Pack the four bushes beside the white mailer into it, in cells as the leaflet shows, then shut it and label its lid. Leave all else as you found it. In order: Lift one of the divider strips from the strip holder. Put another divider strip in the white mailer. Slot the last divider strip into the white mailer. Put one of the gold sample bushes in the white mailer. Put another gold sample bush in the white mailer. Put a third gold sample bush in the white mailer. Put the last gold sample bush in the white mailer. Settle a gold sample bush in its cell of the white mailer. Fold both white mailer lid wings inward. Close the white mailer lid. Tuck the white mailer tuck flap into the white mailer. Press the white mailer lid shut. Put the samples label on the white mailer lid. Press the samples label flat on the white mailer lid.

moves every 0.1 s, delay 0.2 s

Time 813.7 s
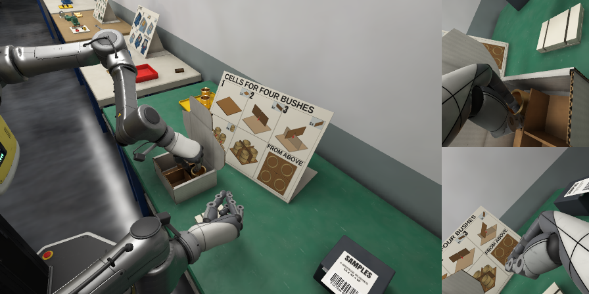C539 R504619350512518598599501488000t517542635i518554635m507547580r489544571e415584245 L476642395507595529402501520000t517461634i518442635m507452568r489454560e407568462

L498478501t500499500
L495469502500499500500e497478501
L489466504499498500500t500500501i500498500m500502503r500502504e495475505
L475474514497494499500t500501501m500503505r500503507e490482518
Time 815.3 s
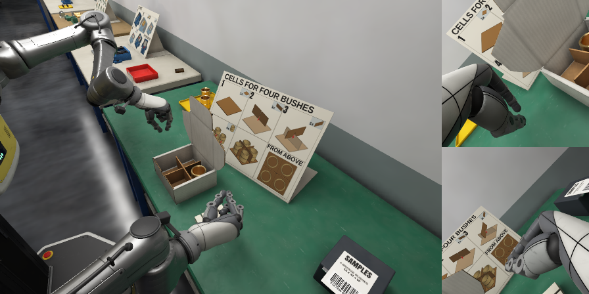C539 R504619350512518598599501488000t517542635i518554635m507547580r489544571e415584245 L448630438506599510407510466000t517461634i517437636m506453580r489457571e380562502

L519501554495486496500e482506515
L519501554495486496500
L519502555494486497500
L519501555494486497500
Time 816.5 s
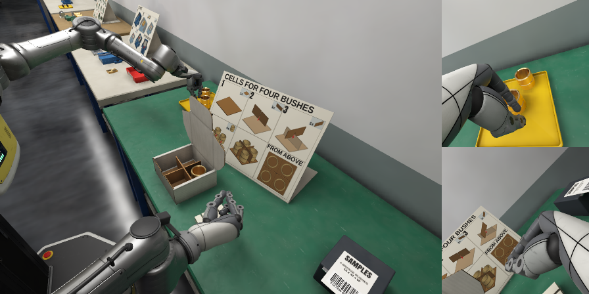C539 R504619350512518598599501488000t517542635i518554635m507547580r489544571e415584244 L474632505516598492445502417000t517461634i517437636m506453580r489457571e365570515

hold
hold
hold
hold
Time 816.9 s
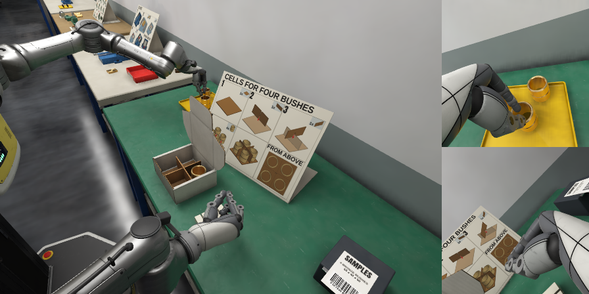C539 R504619350512518598599501488000t517542635i518555635m507547580r489544571e415584244 L478632514519598491453501412000t517461634i517437636m506453580r489457571e367572514

L499500500
hold
hold
hold
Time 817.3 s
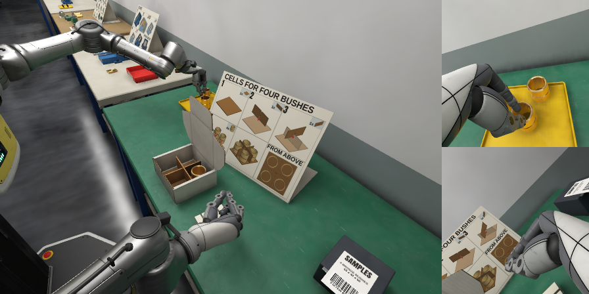C539 R504619350512518598599501488000t517542635i518555635m507547580r489544571e415584244 L478632514519598491453501412000t517461634i517437636m506453580r489457571e367572514

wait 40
Rt501505499i500499500
hold
Rt501511497i501492498r500500499
Rt502512496i502489496m500500496r500500497
Rt501510497i501490497
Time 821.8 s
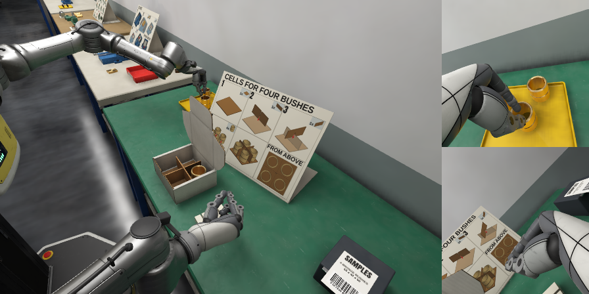C539 R504619350512518598599501488000t517543635i518556636m507547580r489544571e415584244 L478632514519598491452501412000t517461634i517437636m506453580r489457571e367572514

Rt500502499i500499500r500500497
Ri500501500m500500501r500500499
Rt501511496i501491497m500500501
Rt502516495i503486495m500500498r500501498
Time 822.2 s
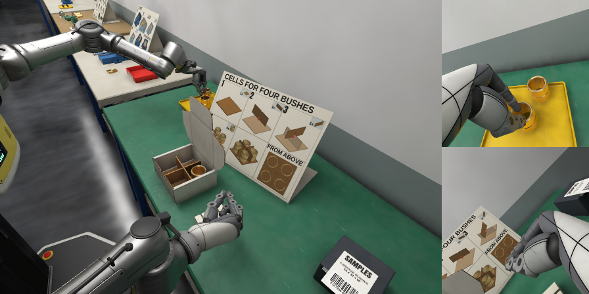C539 R504619350512518598599501488000t517543635i518555636m507547576r489544568e415584244 L478632514519598491452501412000t517461634i517437636m506453580r489457571e367572514

Rt502516495i503485495m500500497r500500497 L499500500t500502500i500499500
Rt501513496i502487496m500500497r500500497 L499507500t499505500i499495500
Rt501509497i500491497m500500497r500501497 L498516500
Rt500505498i499496498m500500499r500501500 L498519500499500499500e504509498
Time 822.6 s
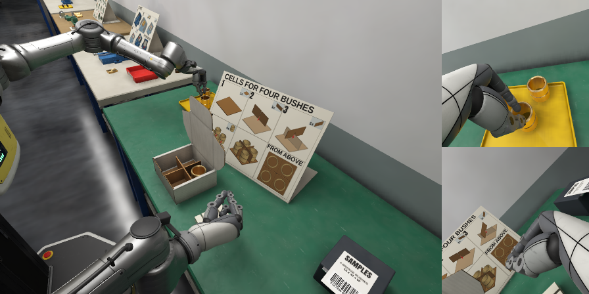C539 R504619350512518598599501488000t518545635i519556636m507547575r489544566e415584244 L478632514519598491452501412000t517462634i517437636m506453580r489457571e367572514

Rt501509497i501492497 L498516500
Rt501507498i501494498m500500501r500500502 L498512500
Rt501503499i500501500m500500503r500499503 L498513500
Rm500500505r500499504 L499507500
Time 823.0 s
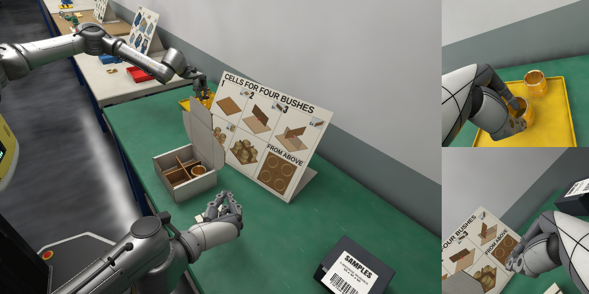C539 R505619350512518598599501488000t517543635i518554635m507547573r489545564e415583245 L478639514520598490452501412007t516466634i517433636m506453580r489457571e367574514

Ri500501500m500500505r500499504 L499503500
Rr500499503
Rm500500502r500500502
hold
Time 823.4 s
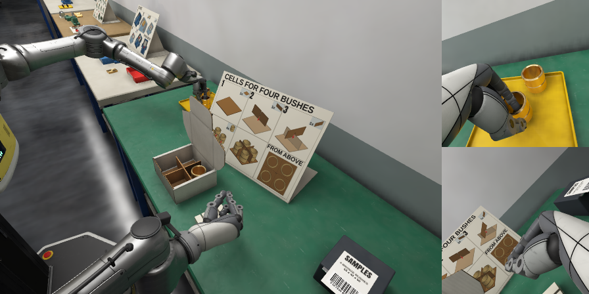C539 R504619350512518598599501488000t517542635i518554635m507547578r489544569e415584245 L478643514520598490452501412007t516466634i517433636m506453580r489457571e368577513

Rm500500501r500500501
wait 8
Lt500497500i500503500
Lt501495500i501505500
Li501505500
Lt501496500i501505500
Lt500496500i500505500
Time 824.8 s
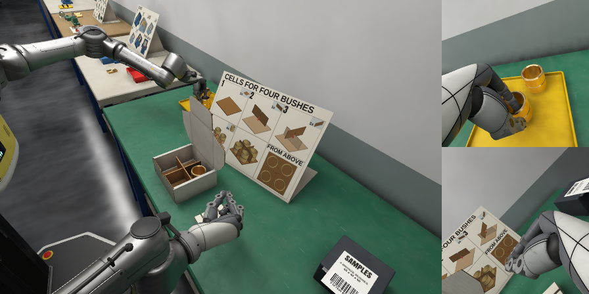C539 R504619350512518598599501488000t517542635i518554635m507547580r489543571e415584245 L478643514520598490452501412003t516464634i517435636m506453580r489457571e368577513

Li500505500
Li500505500
Lt501492497i502509496m500500499r500500499
Lt501483493i503517492m501500496r500500497
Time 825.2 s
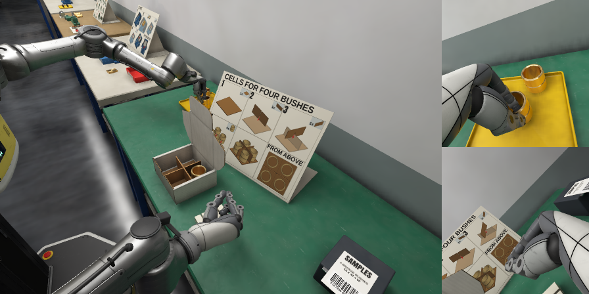C539 R504619350512518598599501488000t517542635i518554635m507547580r489543571e415584245 L478643514520598490452501412000t517460634i517441636m506453580r489457571e368577513

Lt502478491i504521490
Lt502479491m500500497r500500497
L499497500t502478491i504521490m500500497r500500497
L499496500t502478491i504522490m500500497r500500497
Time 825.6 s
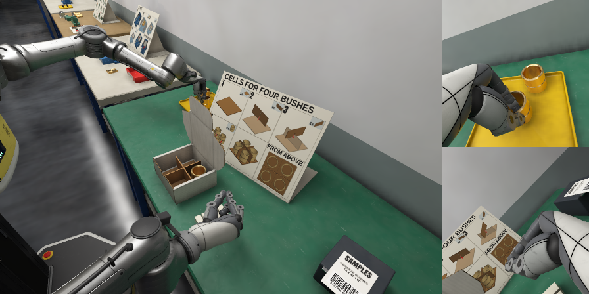C539 R504619350512518598599501488000t517542635i518554635m507547580r489543571e415584245 L478643514520598490453501412000t517458634i518443635m507453577r489457569e368577513

L499493501t502478491i504523489m500500497r500500497
L499489501500500501500t502477490m500500497r500499497
L499485500t502477490i504524488m500500497r500499497
L499482500t503475489i505527486m500500497r500499497
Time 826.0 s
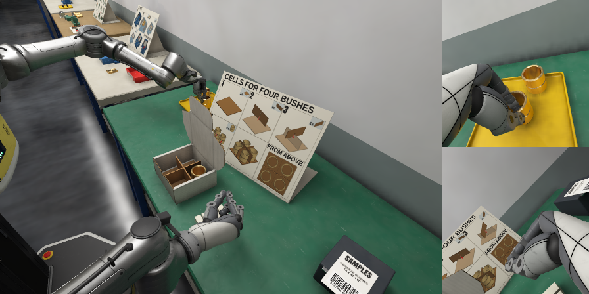C539 R504619350512518598599501488000t517542635i518554635m507547580r489543571e415584245 L478642514520598490453501412000t517457633i518443635m507453573r489457565e368577513

L498479500t503474488i505529484m500500497
L498480500t503474488m500499498r500499498
L498487500t503474488m500499498
Lt503474488r500498499
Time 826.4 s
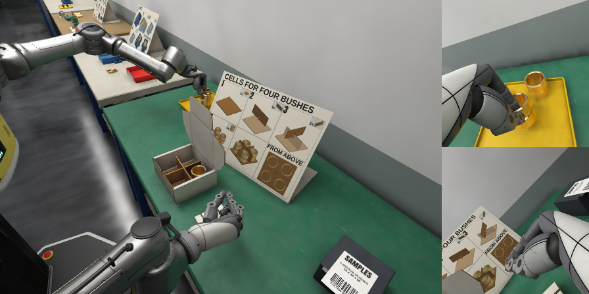C539 R504619350512518598599501488000t517542635i518554635m507547580r489543571e415584244 L478636514519598490453500412000t517456633i518443635m507452569r489455562e367573514

Lt503474488
Lt503474488
Lt503474488
Lt503474488
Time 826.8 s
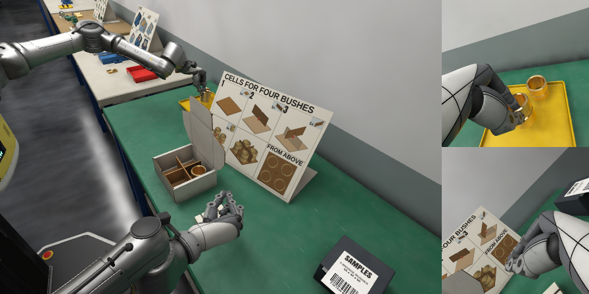C539 R504619350512518598599501488000t517542635i518554635m507547580r489543571e415584245 L478633514519598490453500412000t517456633i518443635m507451568r489453560e367572514

L499498500501500499500t503474488
Lt503474488
Lt503474488
L498498501t503474488
Lt503474488
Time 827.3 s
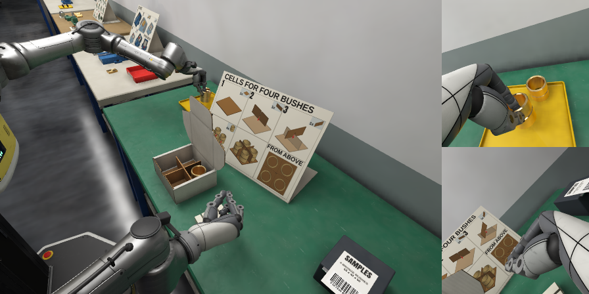C539 R504619350512518598599501488000t517542635i518554635m507547580r489543571e415584244 L478633514519598491453501412000t517456633i518443635m507451568r489453560e367572514

Lt503474488
Lt503474488
Lt503474488
Lt503474488
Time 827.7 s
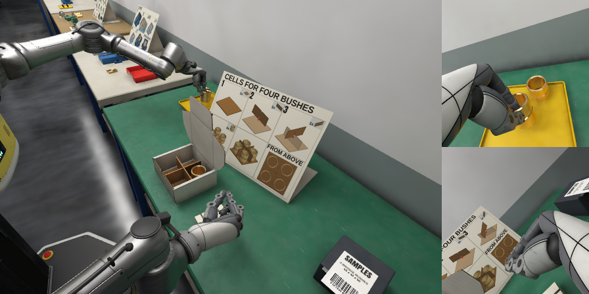C539 R504619350512518598599501488000t517542635i518554635m507547580r489543571e415584244 L478633514519598491453501412000t517456633i518443635m507451568r489453560e367572514

Lt503474488
Lt503474488
Lt503474488
Lt503474488
Lt503474488
Lt503474488
Lt503474488
Lt503474488
Lt503474488
Lt503474488
Lt503474488
Lt503474488
Lt503474488
L497497497t503474488
L493494486500499500500t503474488
L489491472500498500500t503474488e502492498
L484488458500497500500t503475488i506530484
L481486451500497500500t503475488
L480484448500497500500t502475489
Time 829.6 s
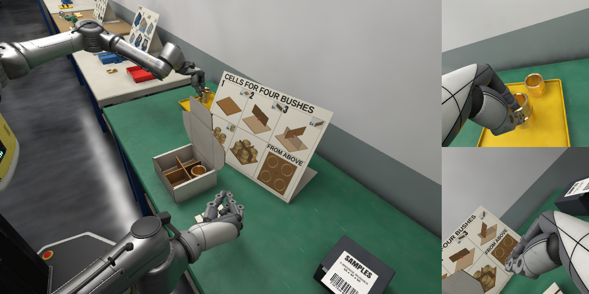C539 R504619350512518598599501488000t517542635i518554635m507547580r489543571e415584244 L476632508520598491454501411000t517456633i518443635m507451568r489453560e367570514

L479485448499497500500t502475489
L480485449499497501500t502475489e512490491
L480484449500497501500t502475488e516489488
L480484447500497501500t502475488e519490485
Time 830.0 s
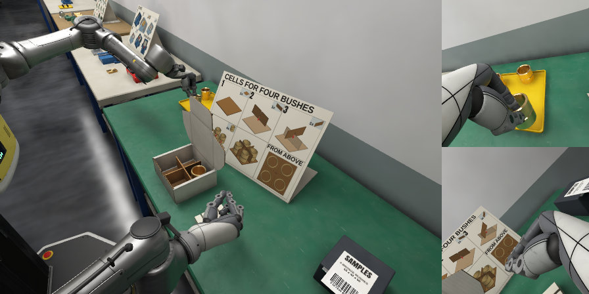C539 R504619350512518598599501488000t517542635i518554635m507547580r489543571e415584244 L468626488521597492458502409000t517456633i518443635m507451568r489453560e368567513

L481484447500497501500t502475488e521491483
L481484448500498501500t502475489e523491480
L481483448500497501500t502475489e524490478
L480484448499497501500t502475489e525490475
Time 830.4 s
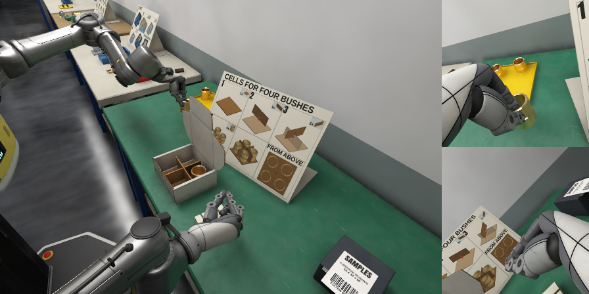C539 R504619350512518598599501488000t517542635i518554635m507547580r489543571e415584245 L461620466521598493462502407000t518456633i518443635m507451568r489453560e374563508

L480484448499497501500t502475489e524479471
L480484448500497501500t502475488e523462465
L480485447500497501500t502475488e522456459
L483485446500497500500t502475488e521457453
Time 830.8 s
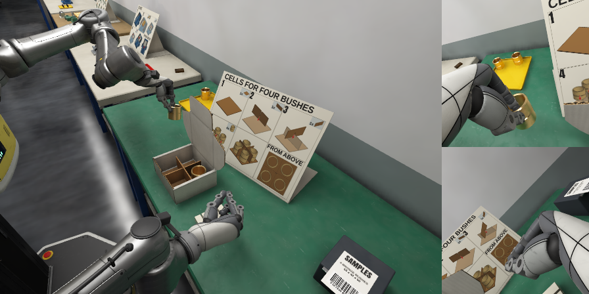C539 R504619350512518598599501488000t517542635i518554635m507547580r489543571e415584245 L454614445521597494466501406000t517456633i518443635m507451568r489453560e384557498

L490490447500497501500t502475489e521461447
L507499451500496501500t502475489e523475445
L523508458500496501500t502475489e525497448
L536516469500496500500t502475489i506530483e525515457
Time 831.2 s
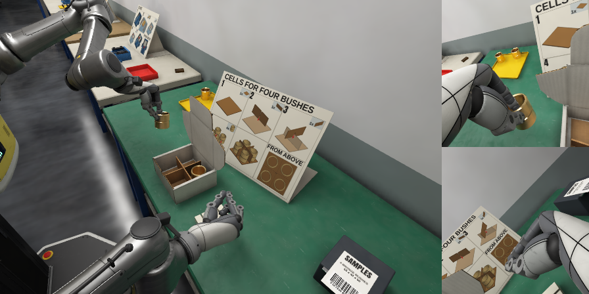C539 R504619350512518598599501488000t517542635i518554635m507547580r489543571e415584245 L448609423522598495470502405000t518456633i518443635m507451568r489453560e392540480

L541520478499497500500t502475489e522522464
L536518485499498499500t502475488
L527512490500499499500t502475489
L514505495t502475489
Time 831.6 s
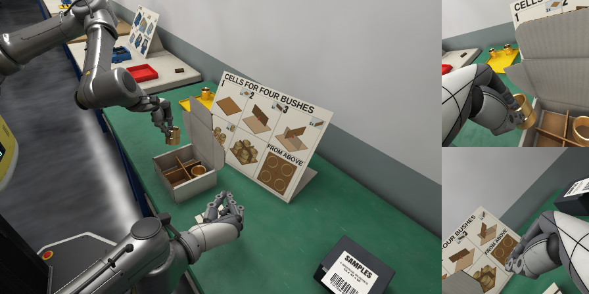C539 R505619350512518598599501488000t517542635i518554635m507547580r489543571e416583245 L462616408520598496476501403000t518456633i518443635m507451568r489453560e402543461

Lt502475489
L499498501t502475489
Lt502475489
L499498501500500499500t502475489
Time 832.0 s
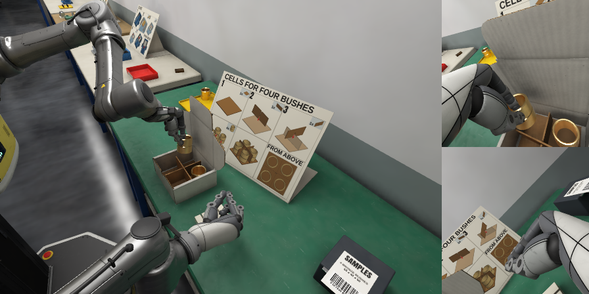C539 R504619350512518598599501488000t517542635i518554635m507547580r489543571e415583245 L469620405520598497477501403000t518456633i518443635m507451568r489453560e405547455

Lt502475489
Lt502475489
Lt502475489
Lt502475489
Lt502475489
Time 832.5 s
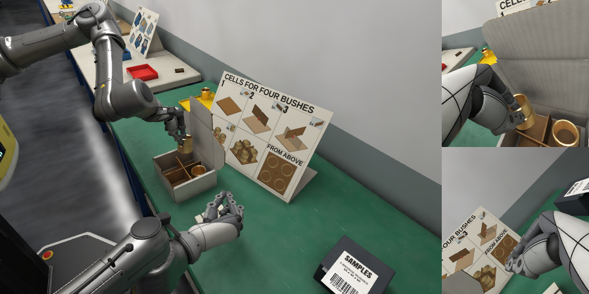C539 R504619350512518598599501488000t517542635i518554635m507547580r489543571e415584245 L469620405521598496477501403000t517456633i518443635m507451568r489453560e405547455

Lt502475489
Lt502475489
Lt502475489
Lt502475489
Lt502475489
Lt502475489
Lt502475489
Lt502475489
Lt502475489
Lt502475489
Lt502475489
Lt502475489
Lt502475489
Lt502475489
Lt502475489
Lt502475489
Lt502475489
Lt502475489
Lt502476489
Lt502476489
Lt502475489
Lt502475489
Lt502476489
Lt502476489
Lt502476489
Lt502476489
Lt502476489
Lt502476489
Lt502476489i506530483
Lt502476489
Lt502476489
Lt502476489
Lt501476489
Lt501476489
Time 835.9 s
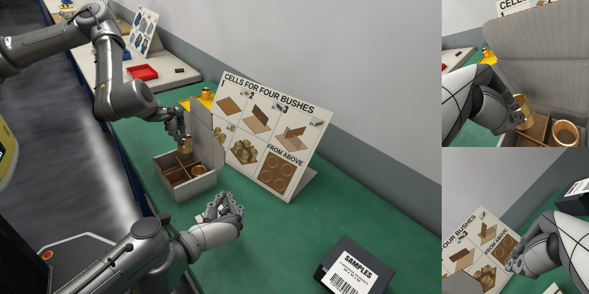C539 R504619350512518598599501488000t517542635i518555635m507547580r489543571e415584245 L469620406521598496477501403000t517456633i518443635m507451568r489453560e405547455

Lt501476489
Lt501476489
Lt501476489
Lt501476489
Lt501476489
Lt501476489
Lt501476489
L499503501t501476489
L502512502t501476489
L503521502t501476489
L501525501t501476489
L498526500t501476489
L497524500499500499500t501476489
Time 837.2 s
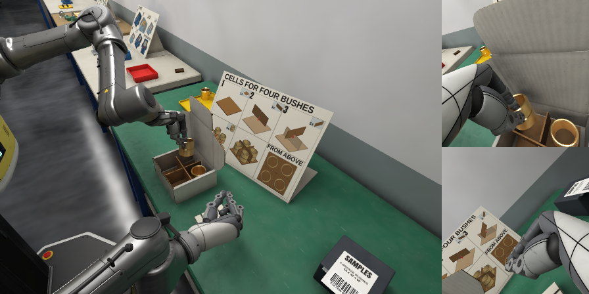C539 R504619350512518598599501488000t517542635i518555635m507547580r489543571e415584245 L471625406521598496477501403000t517456633i518443635m507451568r489453560e406551455

L498520500t501476489e503513497
L498515501t501476489e503509495
L499510500t501476489
L499508499t501476490
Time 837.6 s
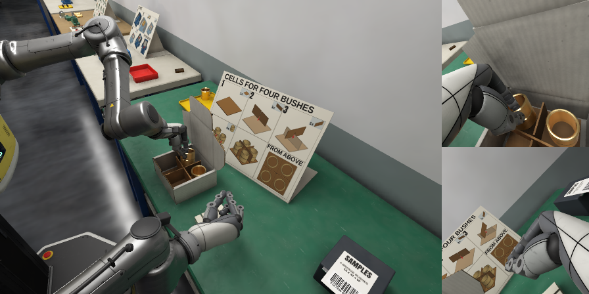C539 R504619350512518598599501488000t517542635i518555635m507547580r489543571e415583245 L471636406522598496477501403000t517456633i518443635m507451568r489453560e408557454

L499506498t501476490
L499506497t501476489
L499505498t501475489i506530483
Lt501474488
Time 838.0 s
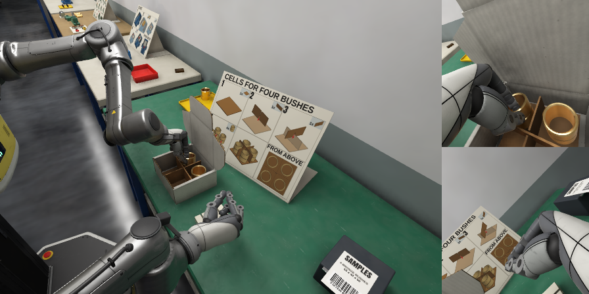C539 R504619350512518598599501488000t517542635i518555635m507547580r489543571e415583245 L471640405522598496477501403000t517457633i518443635m507451568r489453560e408560453

Lt502474488
Lt502474488
Lt502474488
Lt502474488
